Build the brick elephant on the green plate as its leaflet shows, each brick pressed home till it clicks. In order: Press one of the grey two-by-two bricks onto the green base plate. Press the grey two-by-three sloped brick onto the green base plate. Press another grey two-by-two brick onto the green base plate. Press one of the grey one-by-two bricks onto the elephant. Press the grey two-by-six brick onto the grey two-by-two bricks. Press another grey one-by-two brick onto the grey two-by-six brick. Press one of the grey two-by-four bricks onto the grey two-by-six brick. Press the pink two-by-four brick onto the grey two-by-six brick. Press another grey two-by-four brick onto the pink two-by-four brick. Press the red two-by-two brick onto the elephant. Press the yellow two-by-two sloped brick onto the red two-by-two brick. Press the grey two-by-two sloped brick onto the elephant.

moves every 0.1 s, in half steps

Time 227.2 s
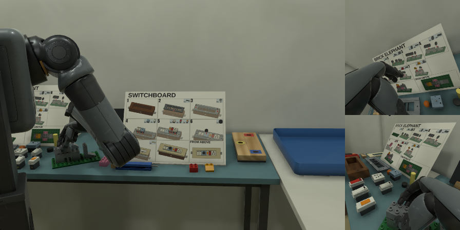C516 R390614544451585478454496589024t516528623i525567624m506568624r486543556e465581454 L340561566500600500539500408096t517513622i529394623m506393625r482393621e286501481

R499514498
R501518497
R501520497
R501524497
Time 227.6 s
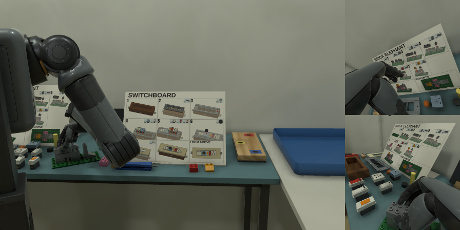C516 R390614544451585479454495589024t517528623i525567624m506568624r486543556e465581454 L340561566500600500539500408096t517513622i529394623m506393625r482393621e286501481

R503526496
R502530495
R502534495
R502536495
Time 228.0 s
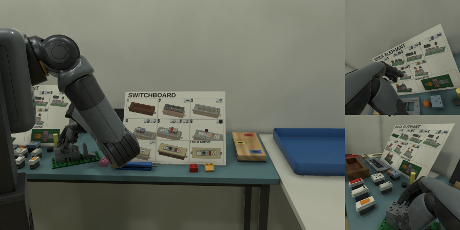C516 R390614544450584480454494589023t517528623i525567624m506568624r486543556e465581453 L340560566500600500539500408096t517513622i529394623m506393625r482393621e286501481

R502540495
R500502504500500500500
R499502503496500497500
Rt506538483m500480491
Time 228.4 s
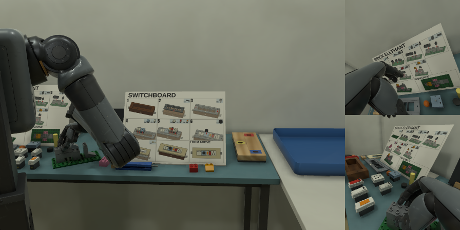C516 R390614545450584480454494589023t515528623i525567624m506568625r486543556e465581453 L340561566500600500539500408096t517513622i529394623m506393625r482393621e286501481

hold
hold
hold
hold
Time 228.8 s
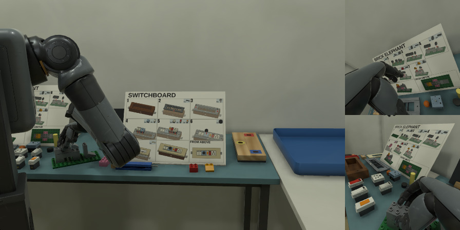C516 R390614545450584479454495589023t516528623i525567624m506569625r486543556e465581454 L340561566500600500539500408096t517513622i529394623m506393625r482393621e286501481

R499498498495500496500
R497494499
R497494499
Rt506532487i499483495m500483493
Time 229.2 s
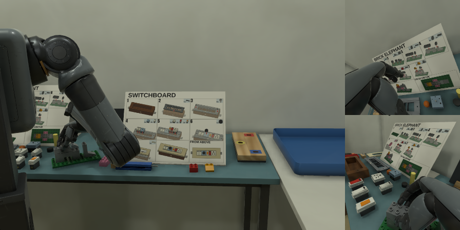C516 R389613545452585478454497589023t516528623i525567624m506569625r486543556e465581454 L340561567500600500539500408096t517513622i529394623m506393625r482393621e286501481

Rt505527490i499486496m500485494
hold
hold
hold
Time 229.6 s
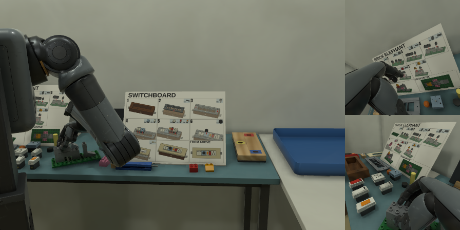C516 R389613544452585478454497589024t516528623i525567624m506569625r486543556e465581455 L340561567500600500539500408096t517513622i529394623m506393625r482393621e286501481

R502496499506500504500
R504492495513498511500
R504494495511498512500
R501500497
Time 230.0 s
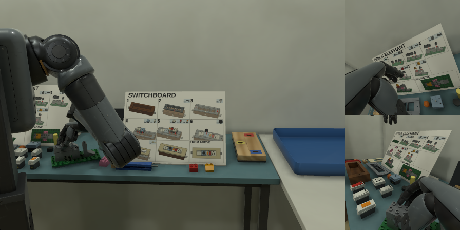C516 R390612544446583483454488588024t517528623i525567624m506569625r486543556e466581451 L340561566500600500539500408096t517513622i529394623m506393625r482393621e286501481

R498504501
R497504504
R499502503
R504502498
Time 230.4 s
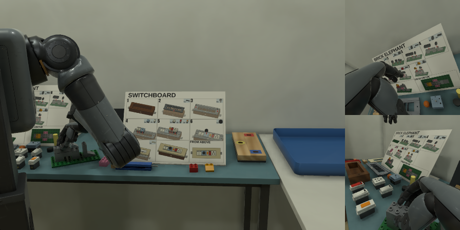C516 R389613545446583483454488588024t517528623i525567624m506569625r486543556e466581451 L340561567500600500539500408096t517513622i529394623m506393625r482393621e286501481

hold
R502500495
R497500495
R495502498
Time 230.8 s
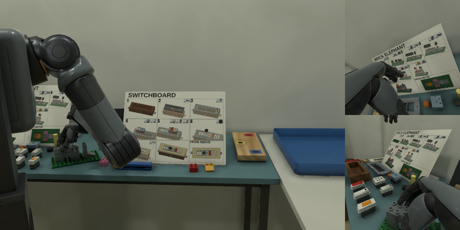C516 R390613544446583483454489588024t517528623i525567624m506569625r486543556e466581451 L340561567500600500539500408096t517513622i529394623m506393625r482393621e286501481

hold
R501502502
R503504501
R504506498
